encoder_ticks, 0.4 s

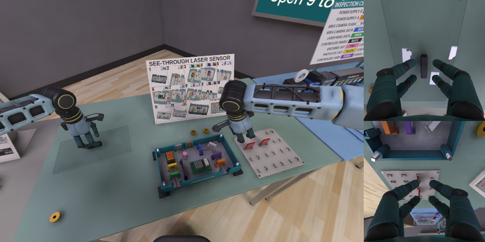R joints 102 41 -109 107 79 -95 49, 478 -230 106, 12 -40 -91, 96 27 1, 18, tips 19 -17 131, 19 17 131, -19 17 131, -19 -17 131. L joints 95 68 -107 93 91 -77 44, 484 381 51, 0 0 -100, -94 -34 0, 32, tips 18 24 131, 19 -24 131, -19 -24 131, -19 24 131. Torso joints 699. Base. Head 0 47. Camera 134 1 549, 68 0 -73, 0 -100 0
3210,2512,802,3263,2944,967,2609,18,19,-17,131,19,17,131,-19,17,131,-19,-17,131,3124,2816,831,3103,3084,1170,2554,32,18,24,131,19,-24,131,-19,-24,131,-19,24,131,699,0,0,2048,2049,2582

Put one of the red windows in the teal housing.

3193,2637,764,3286,2869,1009,2533,19,19,-18,131,19,18,131,-19,16,131,-19,-17,131,3124,2816,831,3102,3084,1170,2554,32,18,24,131,19,-24,131,-19,-24,131,-19,24,131,699,0,0,2048,2050,2583
